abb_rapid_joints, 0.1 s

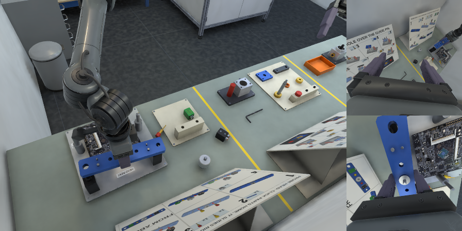R joints -7 14 33 77 -56 -70 -51, 308 -480 969, 0 1 -100, -96 29 1, 50. L joints 19 35 -23 105 -66 -18 -125, 495 107 1239, 32 -68 -66, -84 -53 15, 94. Torso joints 771. Base. Camera 618 -595 1563, -45 43 -79, 62 78 7
T_ROB_R: MoveAbsJ [-7.3,14.3,32.8,76.9,-56.4,-70.4,-50.5], vmax, fine, tool0;
T_ROB_R: g_MoveTo 49.8;
T_ROB_L: MoveAbsJ [19.3,35.0,-22.9,104.6,-65.9,-18.3,-125.4], vmax, fine, tool0;
T_ROB_L: g_MoveTo 94.0;
Set_torso [770.8];
Set_base [0.0,0.0,0.0];

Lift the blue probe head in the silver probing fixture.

T_ROB_R: MoveAbsJ [-8.2,16.7,29.3,75.3,-55.2,-66.7,-55.0], vmax, fine, tool0;
T_ROB_R: g_MoveTo 39.8;
T_ROB_L: MoveAbsJ [19.3,35.0,-22.9,104.5,-65.8,-18.3,-125.4], vmax, fine, tool0;
Set_base [-0.1,0.0,0.0];
